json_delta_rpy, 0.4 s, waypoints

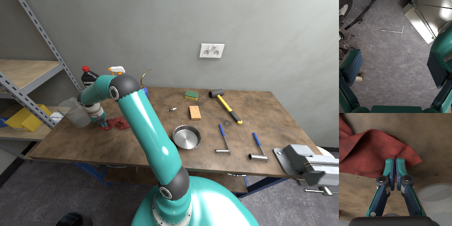R 492 -503 19, 14 -15 -98, 74 67 0, 2. L 399 220 197, 0 0 -100, -71 -71 0, 96. Camera 66 -79 595, 5 -68 -73, -100 -7 0

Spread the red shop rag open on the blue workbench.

{"right": {"position": {"x": 1.5, "y": 0.8, "z": 22.4}, "rotation": {"roll": 0.8, "pitch": 0.7, "yaw": -9.2}, "grip": 0.00}, "left": {"position": {"x": 0.5, "y": -0.2, "z": -0.2}}}
